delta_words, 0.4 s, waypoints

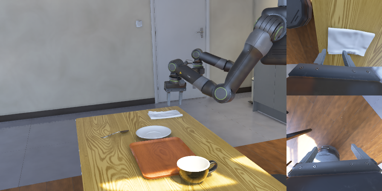R 341 456 2027, 0 100 0, 52 0 86, 110. L 145 459 1627, -6 99 12, -98 -4 -19, 53. Camera 1271, -1 24 97, 100 6 0

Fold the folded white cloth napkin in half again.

R right 0 tipaway 0 L right 3 away 1 ccw 1 tipright 1 close 17
